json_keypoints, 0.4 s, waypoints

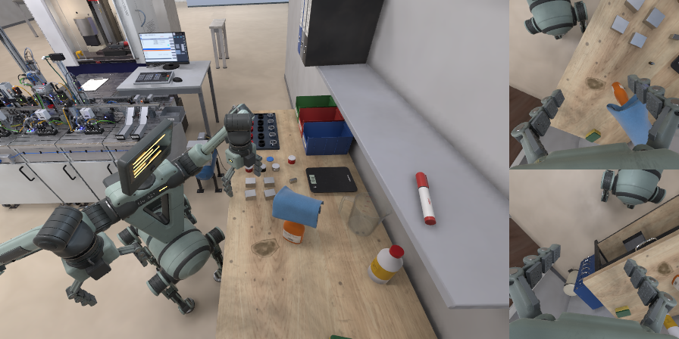R 467 -215 240, 0 0 -100, 0 100 0, 116. L 467 215 258, 0 0 -100, 0 100 0, 116. Camera 879 -119 826, -53 50 -69, 71 71 -4
{"right": {"points": [466.9, -215.2, 359.9, 466.9, -283.3, 239.9, 466.9, -147.3, 239.9]}, "left": {"points": [466.9, 215.3, 378.3, 466.9, 283.2, 258.2, 466.9, 147.2, 258.3]}}

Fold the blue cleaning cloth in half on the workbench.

{"right": {"points": [467.0, -215.2, 395.9, 466.9, -283.3, 275.9, 466.9, -147.3, 275.8]}, "left": {"points": [466.9, 215.4, 414.3, 466.9, 283.4, 294.2, 467.0, 147.4, 294.3]}}
